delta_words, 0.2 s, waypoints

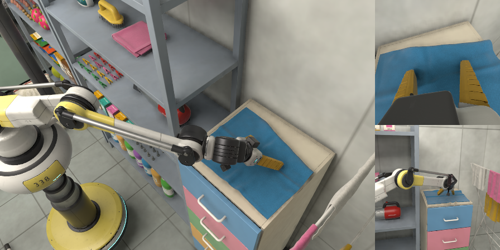R 200 897 587, 57 70 42, 59 0 -81, 111. Camera 1927, -6 78 63, 100 8 0

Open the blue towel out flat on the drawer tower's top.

R right 0 tipleft 1 close 1
